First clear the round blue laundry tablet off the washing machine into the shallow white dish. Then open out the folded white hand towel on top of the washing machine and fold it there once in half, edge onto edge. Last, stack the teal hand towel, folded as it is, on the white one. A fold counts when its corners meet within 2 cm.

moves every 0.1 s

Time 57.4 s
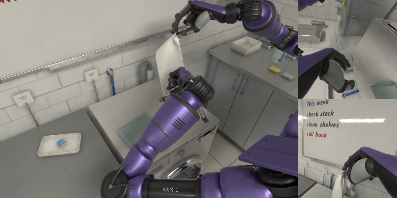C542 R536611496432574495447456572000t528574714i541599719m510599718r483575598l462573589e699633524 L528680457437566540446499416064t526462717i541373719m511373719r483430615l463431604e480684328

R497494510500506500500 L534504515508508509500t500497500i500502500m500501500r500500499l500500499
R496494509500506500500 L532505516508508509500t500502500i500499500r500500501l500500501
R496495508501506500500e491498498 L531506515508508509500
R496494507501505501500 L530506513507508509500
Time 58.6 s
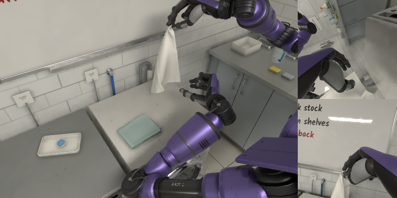C542 R532607507433573507461456581000t527574715i542599719m510599718r483575598l462573589e691626522 L558683475433527569429500430064t526463718i542372720m511373719r483430616l463431604e495704338

R499498502500502500500 L508503505503503502500i500501500
R500498501m499485493 L506503503502503502500
L503501500
R501498498
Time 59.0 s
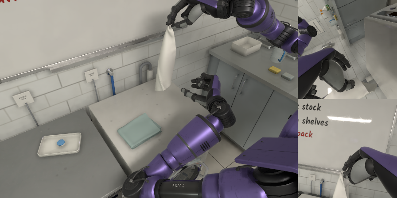C542 R531607508433574508462456582000t527574715i542599719m510600718r483575598l462573589e690626521 L560684477433524571427500432064t526463718i541374719m511373719r483430616l463431604e496706337

hold
hold
hold
hold
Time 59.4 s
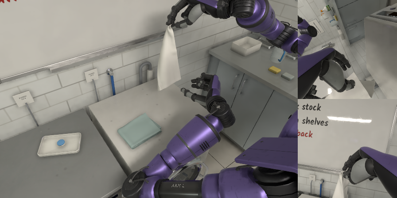C542 R531607508433574508462456581000t527574715i542599719m510600718r483575598l462573589e690626521 L560684477434524571427500432064t526463718i541374719m511373719r483430616l463431604e496706336

hold
R501498498
hold
hold
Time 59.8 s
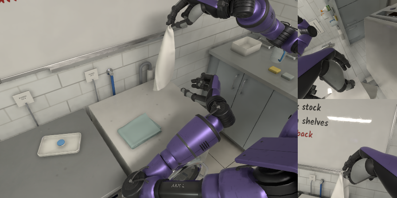C542 R531606508433574508462456581000t527574715i542599719m510600718r483575598l462573589e690626521 L560684477434524571427500432064t526463718i541374719m511373719r483430616l463431604e495706336

R501498499
hold
hold
hold
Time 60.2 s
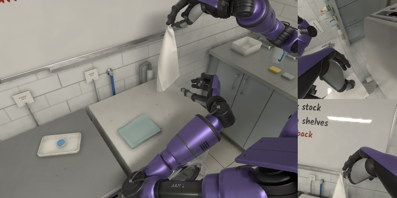C542 R531606508433574508462456581000t527574715i542599719m510600718r483575598l462573589e690625521 L560684477434524571427500432064t526463718i541374719m511373719r483430616l463431604e495706336

hold
hold
hold
hold
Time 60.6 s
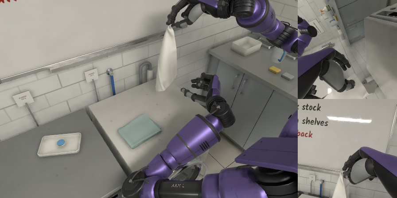C542 R531606508433574508462456581000t527574715i542599719m510600718r483575598l462573589e690625521 L560684477434524571427500432064t526463718i541374719m511373719r483430616l463431604e495706336

hold
hold
hold
hold
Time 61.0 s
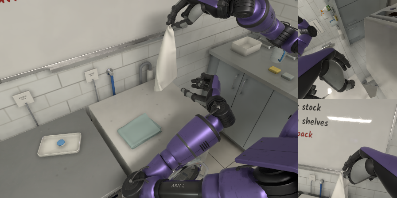C542 R531606508433574508462456581000t527574715i542599719m510600718r483575598l462573589e690626521 L560684477434524571427500432064t526463718i541374719m511373719r483430616l463431604e495706336

hold
hold
hold
hold
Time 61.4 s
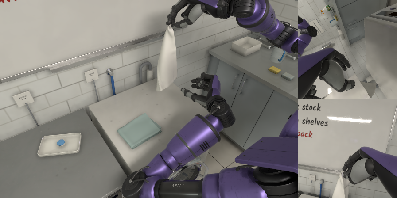C542 R531606508433574508462456581000t527574715i542599719m510600718r483575598l462573589e690626521 L560684477434524571427500432064t526463718i541374719m511373719r483430616l463431604e495706336

hold
hold
hold
hold
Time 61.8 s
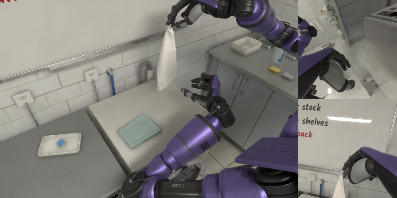C542 R531606508433574508462456581000t527574715i542599719m510600718r483575598l462573589e690625521 L560684477434524571427500432064t526463718i541374719m511373719r483430616l463431604e495706336

hold
hold
hold
hold
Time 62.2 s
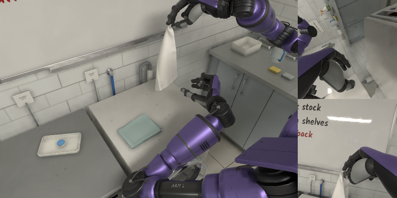C542 R531606508433574508462456581000t527574715i542599719m510600718r483575598l462573589e690625521 L560684477434524571427500432064t526463718i541374719m511373719r483430616l463431604e495706336

hold
hold
hold
hold
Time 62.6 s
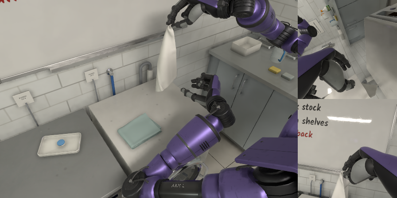C542 R531606508433574508462456581000t527574715i542599719m510600718r483575598l462573589e690625521 L560684477434524571427500432064t526463718i541374719m511373719r483430616l463431604e495706336

hold
hold
hold
hold
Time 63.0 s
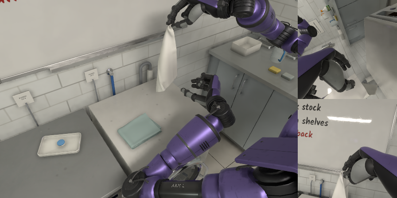C542 R531606508433574508462456581000t527574715i542599719m510600718r483575598l462573589e690626521 L560684477434524571427500432064t526463718i541374719m511373719r483430616l463431604e495706336

hold
hold
hold
hold
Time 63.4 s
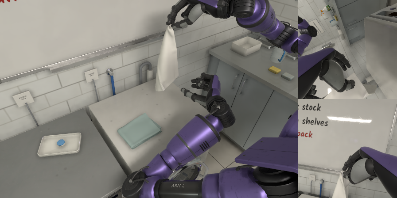C542 R531606508433574508462456581000t527574715i542599719m510600718r483575598l462573589e690625521 L560684477434524571427500432064t526463718i541374719m511373719r483430616l463431604e495706336

hold
hold
hold
hold
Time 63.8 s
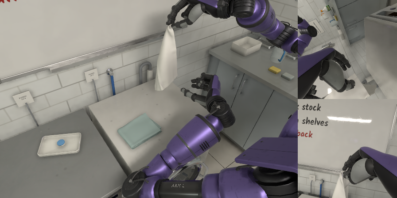C542 R531606508433574508462456581000t527574715i542599719m510600718r483575598l462573589e690625521 L560684477434524571427500432064t526463718i541374719m511373719r483430616l463431604e495706336

hold
hold
hold
hold
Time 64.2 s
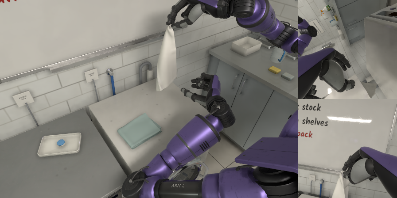C542 R531606508433574508462456581000t527574715i542599719m510600718r483575598l462573589e690626521 L560684477434524571427500432064t526463718i541374719m511373719r483430616l463431604e495706336

hold
hold
hold
hold
L503498501500498500500
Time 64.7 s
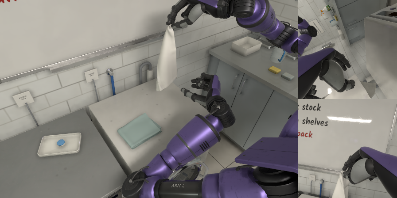C542 R531606508433574508462456581000t527574715i542599719m510600718r483575598l462573589e690625521 L560684477434524571427500432064t526463718i541374719m511373719r483430616l463431604e495706336

L505497503500497500500t500501500i500499500m500499500
L507496506499496500500
L507496507499494500500t500502500i500498500
L509495509500492500500m500499500
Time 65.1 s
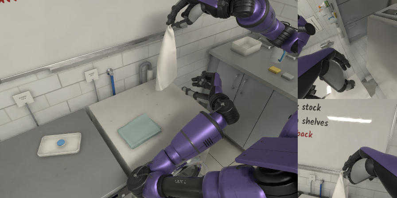C542 R531606508433574508462456581000t527574715i542599719m510600718r483575598l462573589e690625521 L561683479431525568430500429065t526464718i541373719m511372719r483430616l463431604e501708345

L510495511500491500500t500502500i500498500m500498500
L510494513499490499500
L509494514499489499500t500502500i500498500m500498500
L508494514499488499500
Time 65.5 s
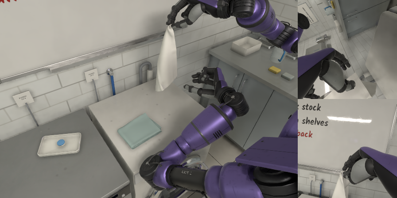C542 R531606508433574508462456582000t527574715i542599719m510600718r483575598l462573589e690625521 L564681484421527555443500418070t526466718i542370719m511370719r483430616l463431604e514711361

L507494513500489499500t500502500i500498500m500498500
L505494513500489499500
L503495513499490499500t500502500i500498500m500498500e522494524
L502496513499490499500
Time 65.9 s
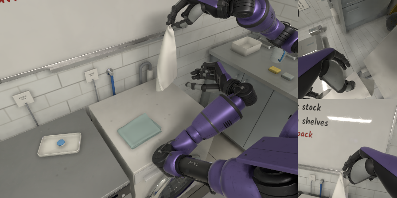C542 R531606508433574508462456582000t527574715i542599719m510600718r483575598l462573589e690625521 L565680489413529540458500409074t526468718i542368720m511368719r483430616l463431604e527710375

L501495513500490499500t500502500i500498500
L500497513500490499500i500499500
L498497514500491499500i500499500m500499500
L497497514500491498500
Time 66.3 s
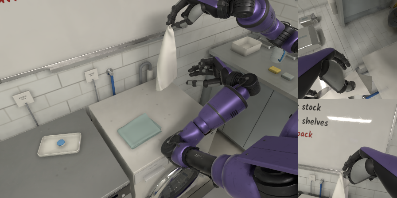C542 R531606508433574508462456582000t527574715i542599719m510600718r483575598l462573589e690625521 L563679495408532525474500403076t526469718i542367720m511367719r483430616l463431604e538707386

L497497513501491498500e513491516
L497497513501491498500e506484517
L495498513500491498500t501501500i500499500m500499500e499477518
L494497513500491498500e497474518
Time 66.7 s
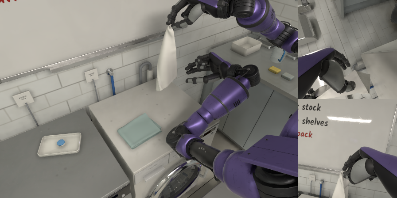C542 R531606508433574508462456582000t527574715i542599719m510600718r483575598l462573589e690625521 L562679499407534511488500401077t526470718i542366720m511366719r483430616l463431604e543699395

L493497513500492497500e497474517
L493497513500492497500t500501500e498474516
L492498513500491497500e499475515
L486501511501491496500e500482511
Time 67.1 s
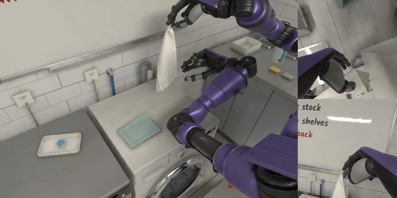C542 R531606508433574508462456582000t527574715i542599719m510600718r483575598l462573589e690625521 L558678504407537496504499400079t526470718i542366720m511365719r483430616l463431604e544686404

L480504508501491495500
L475508503501494496500
L475509497501497498500t500499500i500501500e481499492
L479509495t500495500i500502500m500502500r500500499l500500499e472493491
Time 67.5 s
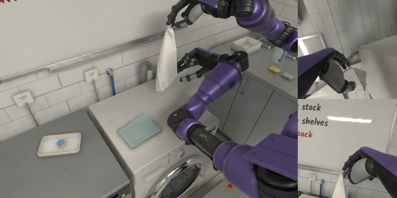C542 R531606508433574508462456582000t527574715i542599719m510600718r483575598l462573589e690625521 L548682506411542483518499402079t526471718i542366720m511365719r483430616l463431604e542683405

L483506495t500498500m500503500r500499500l500501500e473490492
L489505497500501499500t500495499i500502499r500500499l500500499
L493502498t500501500i500501500m500501500r500500501l500500501
L497500498
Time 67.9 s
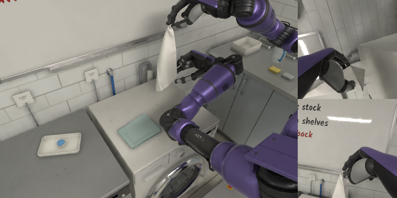C542 R531606508433574508462456581000t527574715i542599719m510600718r483575598l462573589e690625521 L542685505410542484517500401072t527466717i542368719m511368719r483430615l463432604e534681402

hold
Lt500501500
hold
hold
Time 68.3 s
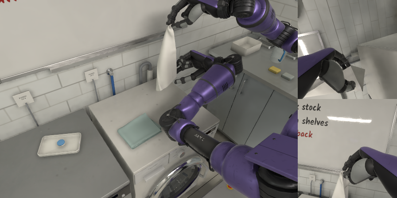C542 R531606508433574508462456581000t527574715i542599719m510600718r483575598l462573589e690625521 L542685505411542484517500402074t526468718i542368719m511368719r483430616l463432605e534681402

hold
hold
hold
hold
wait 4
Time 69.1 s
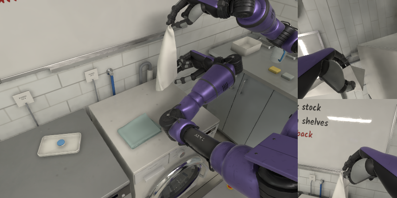C542 R531606508433574508462456581000t527574715i542599719m510600718r483575598l462573589e690625521 L542685505411542484517500402074t526468718i542368719m511368719r483430616l463432605e534681402

hold
Lt500496500i500504500m500503500
Lt500495500i500505500m500505500
Lt500495500i500505500m500505500
Lt500495500i500505500m500505500
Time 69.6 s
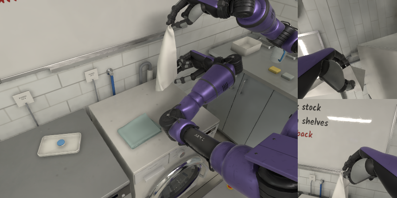C542 R531606508433574508462456581000t527574715i542599719m510600718r483575598l462573589e690625521 L542685505411542484517500402065t527464718i542373719m511372719r483430616l463432605e534681402

Lt500498500i500502500m500501500r500500499
Lt501487498i499506499m500506499r500499496l501500497
Lt500495500i500504500m500505500r499500500l501500500
Lt499496500i500504500r500500501
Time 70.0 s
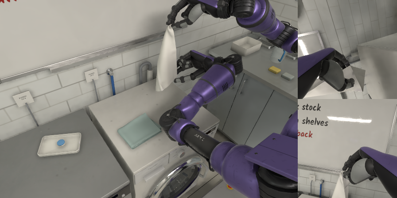C542 R531606508433574508462456581000t527574715i542599719m510600718r483575598l462573589e690625521 L542685505411542484517500402053t527456717i541378719m511377719r483429614l463432603e534681402

Lt499499501i500503501m500504501
Lt499497500i500505500m500505500
Lt500494499i500503499m500503499r500500499l500500499
Lt501484496i499508498m500508497r500500495l500500496
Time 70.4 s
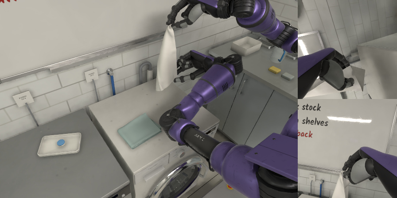C542 R531606508433574508462456581000t527574715i542599719m510600718r483575598l462573589e690625521 L542685505411542484517500402043t526453717i541383719m511383719r483430615l463432604e534681402

Lt500498500i500501500m500501500r499500500l500500499
Lt501493498i500505499m500505499r500500498l501500498
Lt499504502i501501501m500502502r500500503l500500503
Lt500501501
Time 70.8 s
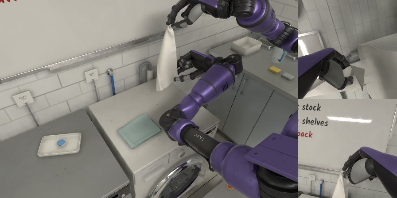C542 R531606508433574508462456581000t527574715i542599719m510600718r483575598l462573589e690625521 L542685505411542484517500402030t527445716i541388718m511388718r483430613l463432602e534681402

Lt499502502i500501501m500502501l500500502
Lt500499500i500501500
Lt501485496i499507498m500508497r500499496l501499497
Lt500497500i500501500m500502500r499500500l501500500
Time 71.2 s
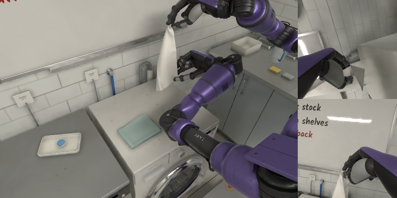C542 R531606508433574508462456581000t527574715i542599719m510600718r483575598l462573589e690625521 L542685505411542484517500402020t527439715i541392718m511394718r483429613l463431603e534681402

Lt501489498i499505499m500505498r500500497l501500497
Lt499507502i501498501m500496501r500500502l500501502
Lt500499500i500501500m500502500r500499500l501500500
Lt499505502i501499501m500499502r500500503l500500502
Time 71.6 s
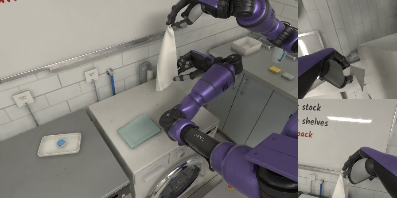C542 R531606508433574508462456581000t527574715i542599719m510600718r483575598l462573589e690625521 L542685505411542484517500402022t526441716i541392719m511394718r483429614l463432604e534681402

Lt500499501i500503501m500503501
Lt500498501m500504501
Li500505500
Lt501492498i499505498m500504498r500500498l501500499
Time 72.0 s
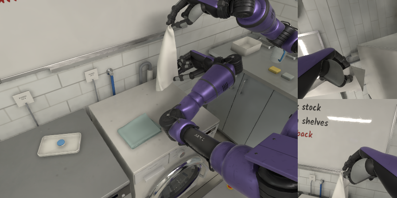C542 R531606508433574508462456581000t527574715i542599719m510600718r483575598l462573589e690625521 L542685505411542484517500402017t526439718i541395720m511397720r483430616l462432604e534681402

Lt501482495i499510497m500508496r500500495l501499495
Lt500497500i500504500m500505500r499500500l501500500
Li501500502m500501502r500500502
Lt499505503i501500502m500501502
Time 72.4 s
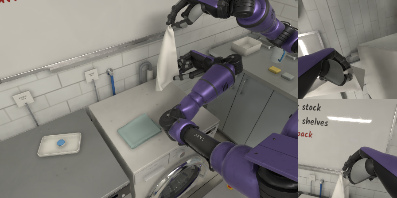C542 R531606508433574508462456581000t527574715i542599719m510600718r483575598l462573589e690625521 L542685505411542484517500402006t527433717i542400720m511402719r483430615l463432604e534681402

Lt499500501i500504500m500504500l500500501
Lt500496500i500506499m500505500
Lt500495500i500506500m500505500
Lt500495500i500504500m500505500
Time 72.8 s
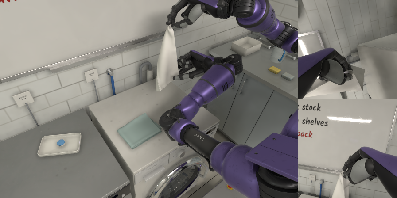C542 R531606508433574508462456581000t527574715i542599719m510600718r483575598l462573589e690625521 L542685505411542484517500402000t526431718i542406719m511407719r483430616l463432604e534681402

Lt500495500i500505500m500505500
Lt500498499i500506499m500506499
Lt502484495i498508497m499508496r500500497l501500498
Lt503469489i496514495m499514492r500500495l501499495
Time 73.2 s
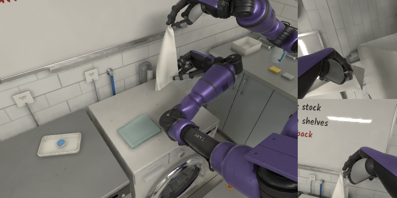C542 R531606508433574508462456581000t527574715i542599719m510600718r483575598l462573589e690625521 L542685505411542484517500402000t526432719i542409719m511409720r483430614l463432603e534681402

Lt504459484i495517493m498518490r500500495
Lr500500495l501499496
Lr500500495l501499496
Lt505461484r500499495l501499496
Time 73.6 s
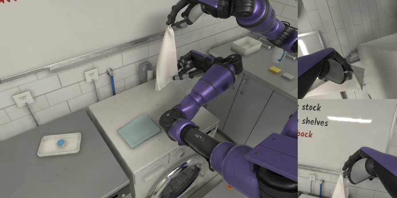C542 R531606508433574508462456581000t527574715i542599719m510600718r483575598l462573589e690625521 L542685505411542484517500402000t525431718i542410720m511409720r483430608l463430597e534681402

Lr499499495l501499496
Lr499499495l500499496
Lr499499495l500499496
Lr500499496l500499496
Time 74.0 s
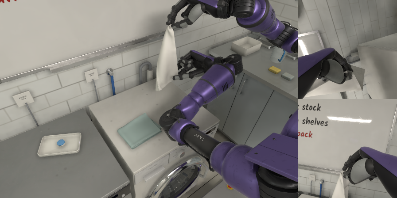C542 R531606508433574508462456581000t527574715i542599719m510600718r483575598l462573589e690625521 L542685505411542484517500402000t525431718i542410720m511409720r483429602l462428592e534681402

Lr500498497l500499497
Lr500498498l500499498
Lr499498498
Lr499497498l500499499
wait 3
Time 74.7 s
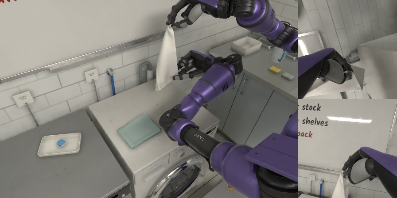C542 R531606508433574508462456581000t527574715i542599719m510600718r483575598l462573589e690625521 L542685505411542484517500402000t525431718i542410720m511409720r482425598l461426589e534681402

hold
hold
hold
hold
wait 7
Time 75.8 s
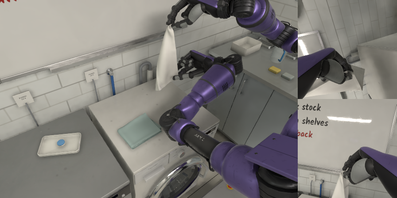C542 R531606508433574508462456581000t527574715i542599719m510600718r483575598l462573589e690625521 L542685505411542484517500402000t525431718i542410720m511409720r482425598l461426589e534681402

hold
hold
hold
hold
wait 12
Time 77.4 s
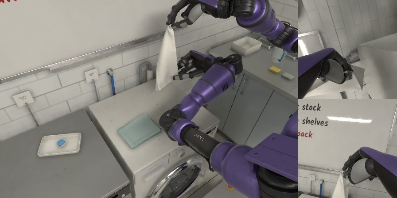C542 R531606508433574508462456581000t527574715i542599719m510600718r483575598l462573589e690625521 L542685505411542484517500402000t525431718i542410720m511409720r482425598l461426589e534681402

hold
hold
hold
hold
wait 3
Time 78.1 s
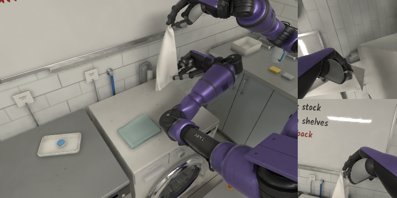C542 R531606508433574508462456581000t527574715i542599719m510600718r483575598l462573589e690625521 L542685505411542484517500402000t525431718i542410720m511409720r482425598l461426589e534681402

hold
hold
hold
hold
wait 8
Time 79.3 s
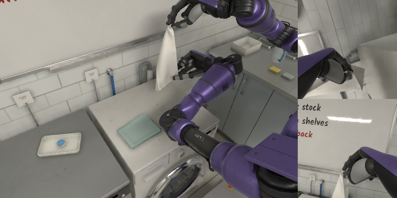C542 R531606508433574508462456581000t527574715i542599719m510600718r483575598l462573589e690625521 L542685505411542484517500402000t525431718i542410720m511409720r482425598l461426589e534681402

hold
hold
hold
hold
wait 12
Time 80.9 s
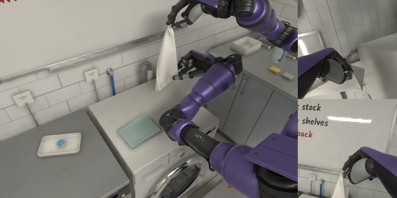C542 R531606508433574508462456581000t527574715i542599719m510600718r483575598l462573589e690625521 L542685505411542484517500402000t525431718i542410719m511409720r482425598l461426589e534681402

hold
hold
hold
hold
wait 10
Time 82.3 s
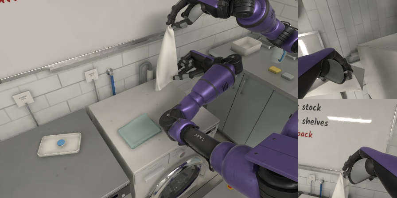C542 R531606508433574508462456581000t527574715i542599719m510600718r483575598l462573589e690625521 L542685505411542484517500402000t525431718i542410719m511409720r482425598l461426589e534681402

hold
hold
hold
hold
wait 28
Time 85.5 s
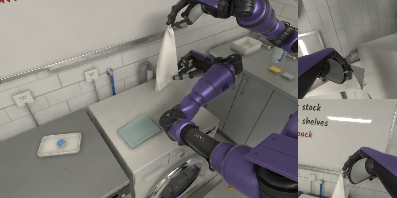C542 R531606508433574508462456581000t527574715i542599719m510600718r483575598l462573589e690625521 L542685505411542484517500402000t525431718i542410719m511409720r482425598l461426589e534681402

hold
hold
hold
hold
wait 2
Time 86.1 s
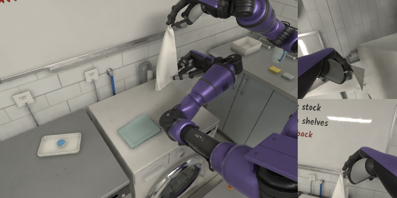C542 R531606508433574508462456581000t527574715i542599719m510600718r483575598l462573589e690625521 L542685505411542484517500402000t525431718i542410719m511409720r482425598l461426589e534681402

hold
hold
hold
hold
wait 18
